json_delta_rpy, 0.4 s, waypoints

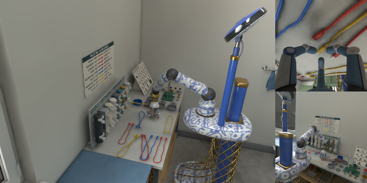R 506 -58 24, -3 20 -98, -89 -45 -6, 29, tips 0 -22 133, 20 11 133, -19 11 133. Base. Camera 151 1779 1158, 25 -87 -43, -96 -28 2

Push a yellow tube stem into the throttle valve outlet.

{"arm": {"position": {"x": -2.6, "y": -1.7, "z": -8.8}, "thumb": {"thumb_x": 0.0, "thumb_y": 0.1, "thumb_z": 0.0}, "index": {"index_x": -0.1, "index_y": -0.1, "index_z": 0.1}, "middle": {"middle_x": -0.6, "middle_y": 0.0, "middle_z": -0.1}}, "base": {"forward": 0.1, "left": 0.0, "turn_left": 0.0}}
